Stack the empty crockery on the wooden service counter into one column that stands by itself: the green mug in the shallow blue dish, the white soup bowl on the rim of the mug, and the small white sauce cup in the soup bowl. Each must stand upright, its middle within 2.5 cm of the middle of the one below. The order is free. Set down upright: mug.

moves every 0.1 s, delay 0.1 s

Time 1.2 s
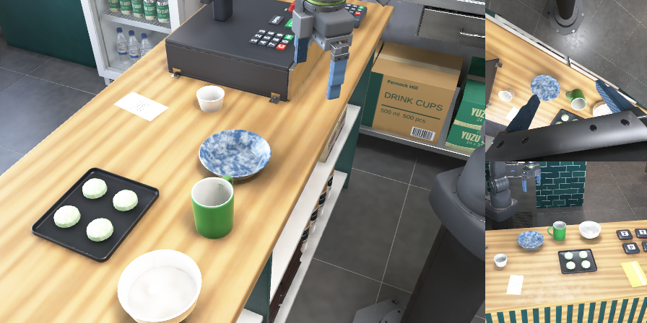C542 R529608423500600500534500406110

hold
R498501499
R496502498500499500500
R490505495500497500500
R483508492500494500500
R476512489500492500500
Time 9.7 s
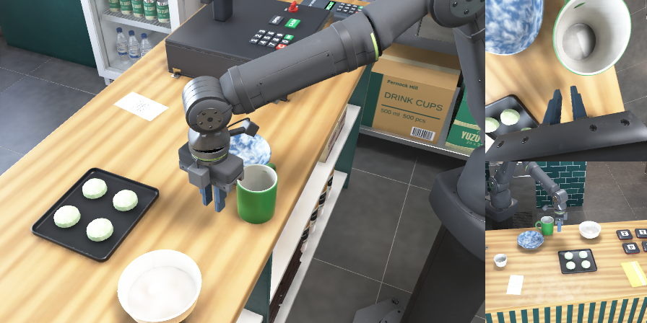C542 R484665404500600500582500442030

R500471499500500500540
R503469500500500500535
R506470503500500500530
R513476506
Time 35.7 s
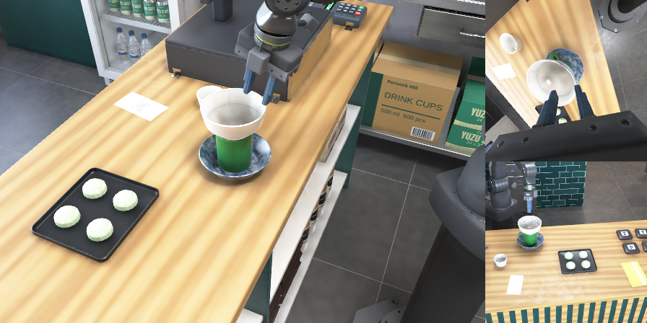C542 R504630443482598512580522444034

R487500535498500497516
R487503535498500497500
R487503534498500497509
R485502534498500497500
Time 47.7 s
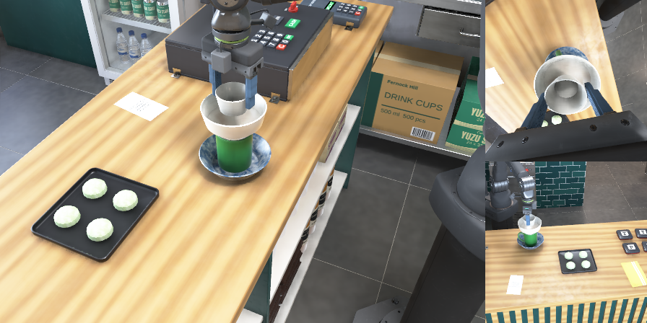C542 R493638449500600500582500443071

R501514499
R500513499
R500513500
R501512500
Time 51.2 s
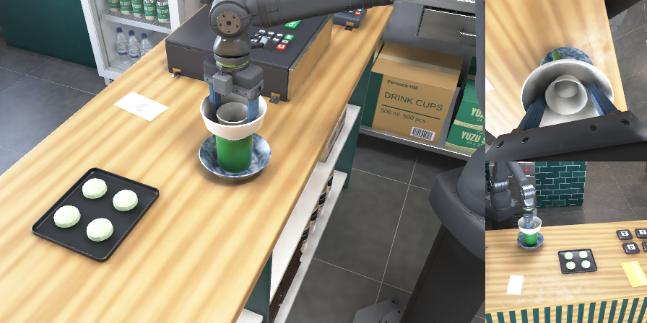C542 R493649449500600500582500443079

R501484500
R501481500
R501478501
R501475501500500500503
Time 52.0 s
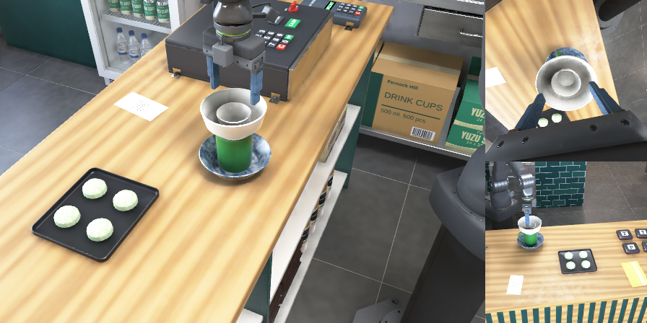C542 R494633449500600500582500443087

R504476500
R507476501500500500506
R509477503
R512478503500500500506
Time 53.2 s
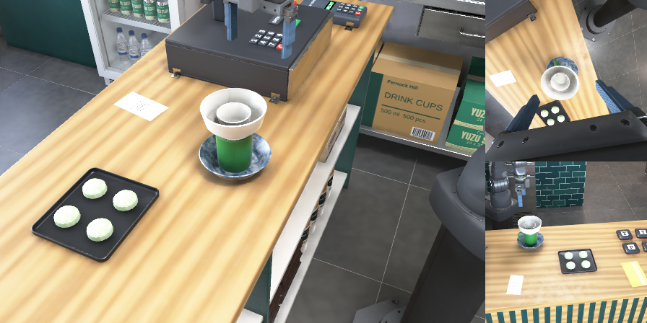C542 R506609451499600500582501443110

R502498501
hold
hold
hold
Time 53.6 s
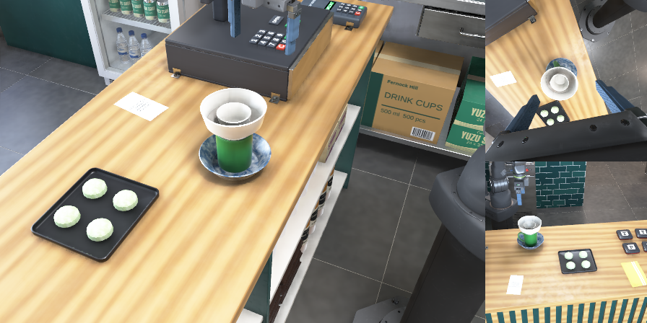C542 R507607452499600500582501443110

hold
hold
hold
hold
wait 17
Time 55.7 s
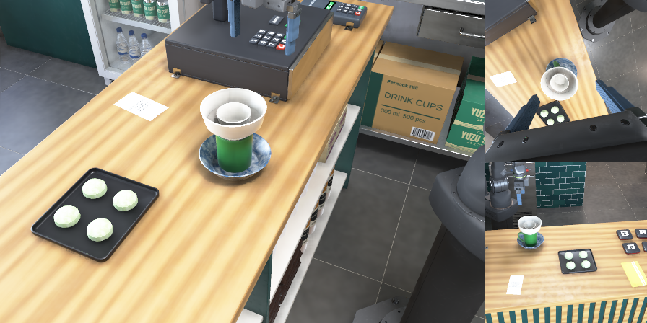C542 R507607452499600500582501443110

hold
hold
hold
hold
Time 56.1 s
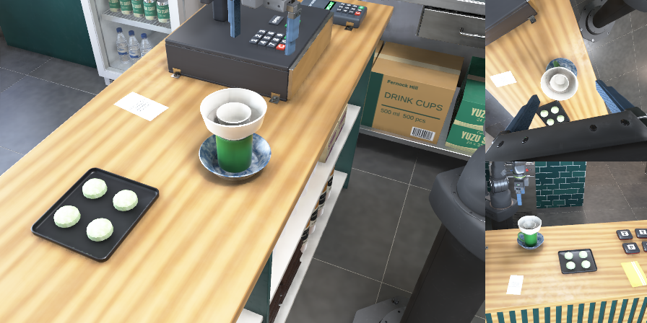C542 R507607452499600500582501443110

hold
hold
hold
hold
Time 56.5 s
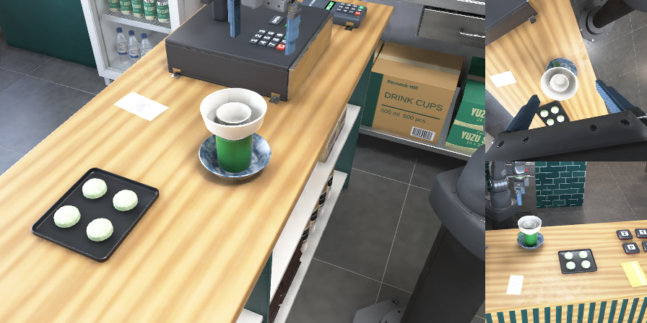C542 R507607452499600500582501443110

done
